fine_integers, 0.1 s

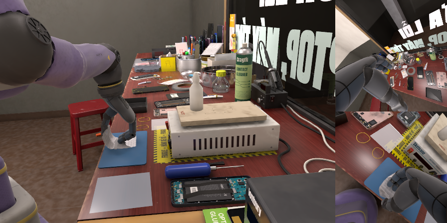R 311 -250 29, -35 37 -86, 62 -60 -51, 31, tips 17 17 106, 26 64 106, 7 64 106. L 500 -28 636, 0 0 -100, -100 0 0, 83, tips 17 11 104, 26 -92 107, 7 -92 107. Camera -69 -799 315, 69 64 -34, 66 -75 -6
31092,-24984,2850,-24300,-10176,2563,3119,1695,1676,10576,2632,6355,10589,718,6354,10589,49966,-2810,63595,22201,-22192,-26,8260,1680,1079,10424,2632,-9182,10654,718,-9182,10654

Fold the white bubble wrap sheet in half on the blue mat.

31266,-25209,2913,-22946,-9590,3225,3108,1735,1741,10568,2632,6405,10617,718,6405,10617,49967,-2793,63601,22203,-22193,-27,8260,1680,1079,10424,2632,-9182,10655,718,-9182,10654
